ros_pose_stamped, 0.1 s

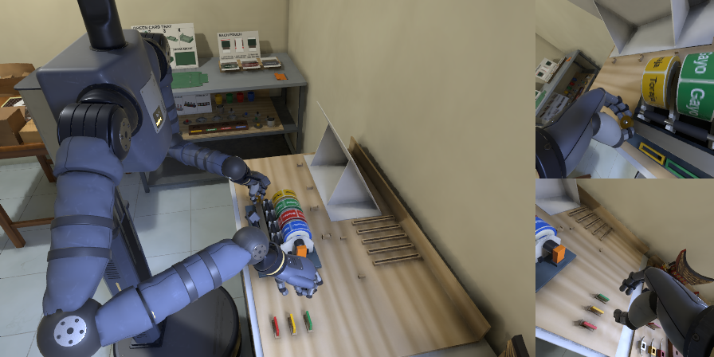R 446 -318 187, 0 0 -100, 99 13 0, 36, tips 15 21 124, 23 72 125, 6 73 125, -10 40 66, -22 39 60. L 365 134 77, 0 0 -100, -54 -84 0, 18, tips 15 -29 124, 24 -62 125, 5 -62 125, -10 -43 56, -22 -42 51. Base. Camera 358 -786 891, 4 78 -62, 100 -5 -1
right_pose: {position: {x: 0.4455, y: -0.3183, z: 0.1871}, orientation: {x: 0.659, y: 0.752, z: 0.000, w: 0.000}}
right_gripper: {position: 0.0363}
right_thumb: {thumb_x: 0.0148, thumb_y: 0.0209, thumb_z: 0.1239}
right_index: {index_x: 0.0234, index_y: 0.0718, index_z: 0.1252}
right_middle: {middle_x: 0.0060, middle_y: 0.0725, middle_z: 0.1252}
right_ring: {ring_x: -0.0099, ring_y: 0.0398, ring_z: 0.0664}
right_little: {little_x: -0.0216, little_y: 0.0386, little_z: 0.0600}
left_pose: {position: {x: 0.3648, y: 0.1340, z: 0.0771}, orientation: {x: 0.959, y: -0.282, z: -0.001, w: 0.000}}
left_gripper: {position: 0.0184}
left_thumb: {thumb_x: 0.0146, thumb_y: -0.0286, thumb_z: 0.1241}
left_index: {index_x: 0.0238, index_y: -0.0616, index_z: 0.1251}
left_middle: {middle_x: 0.0050, middle_y: -0.0624, middle_z: 0.1250}
left_ring: {ring_x: -0.0098, ring_y: -0.0430, ring_z: 0.0562}
left_little: {little_x: -0.0216, little_y: -0.0419, little_z: 0.0508}
base: {forward: 0.0000, left: 0.0000, turn_left: 0.000}

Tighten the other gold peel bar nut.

right_pose: {position: {x: 0.4455, y: -0.3178, z: 0.1873}, orientation: {x: 0.659, y: 0.752, z: 0.000, w: 0.001}}
right_gripper: {position: 0.0362}
right_thumb: {thumb_x: 0.0151, thumb_y: 0.0207, thumb_z: 0.1239}
right_middle: {middle_x: 0.0067, middle_y: 0.0731, middle_z: 0.1248}
right_ring: {ring_x: -0.0100, ring_y: 0.0399, ring_z: 0.0664}
right_little: {little_x: -0.0215, little_y: 0.0386, little_z: 0.0600}
left_pose: {position: {x: 0.3644, y: 0.1352, z: 0.0780}, orientation: {x: 0.954, y: -0.300, z: -0.002, w: 0.000}}
left_gripper: {position: 0.0034}
left_thumb: {thumb_x: 0.0189, thumb_y: -0.0575, thumb_z: 0.1130}
left_index: {index_x: 0.0219, index_y: -0.0479, index_z: 0.1200}
left_middle: {middle_x: 0.0055, middle_y: -0.0505, middle_z: 0.1189}
left_ring: {ring_x: -0.0099, ring_y: -0.0426, ring_z: 0.0564}
left_little: {little_x: -0.0211, little_y: -0.0410, little_z: 0.0515}
